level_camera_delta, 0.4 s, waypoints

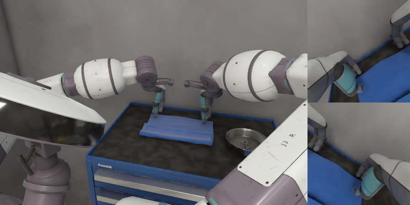R 225 481 899, 0 100 0, 25 0 97, 33, tips 21 31 153, 30 85 154, 6 85 154. L 20 482 952, -1 100 0, -26 -1 -97, 33, tips 21 -31 153, 30 -85 154, 6 -85 154. Camera 518, 0 42 91, 100 -1 0

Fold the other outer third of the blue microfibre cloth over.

R501511500500499500501t500500500i500501500 L501511500500499500501t500501500i500499500m500499500
